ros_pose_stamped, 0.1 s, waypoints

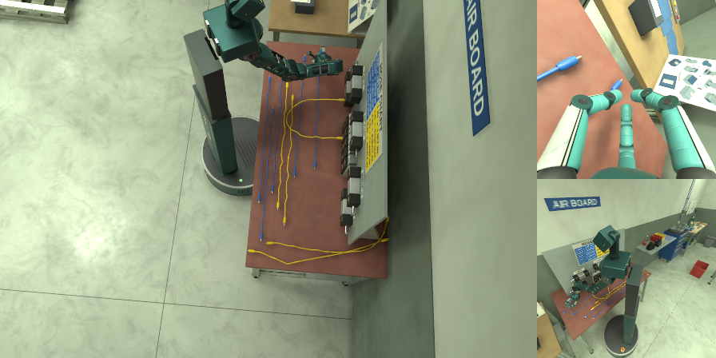R 570 96 75, 43 72 -54, 88 -20 42, 15, tips 0 -16 152, 14 8 153, -14 8 153. Base. Camera -346 -1001 2122, 15 26 -95, 90 -43 3
pose: {position: {x: 0.5704, y: 0.0962, z: 0.0749}, orientation: {x: -0.623, y: -0.620, z: -0.462, w: 0.120}}
gripper: {position: 0.0155}
thumb: {thumb_x: 0.0000, thumb_y: -0.0163, thumb_z: 0.1524}
index: {index_x: 0.0140, index_y: 0.0081, index_z: 0.1526}
middle: {middle_x: -0.0136, middle_y: 0.0079, middle_z: 0.1526}
base: {forward: 0.0000, left: 0.0000, turn_left: 0.000}

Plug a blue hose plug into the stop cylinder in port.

pose: {position: {x: 0.5703, y: 0.0962, z: 0.0502}, orientation: {x: -0.625, y: -0.618, z: -0.462, w: 0.119}}
gripper: {position: 0.0157}
thumb: {thumb_x: 0.0000, thumb_y: -0.0160, thumb_z: 0.1525}
index: {index_x: 0.0137, index_y: 0.0084, index_z: 0.1525}
middle: {middle_x: -0.0137, middle_y: 0.0080, middle_z: 0.1525}
base: {forward: 0.0005, left: 0.0000, turn_left: 0.000}
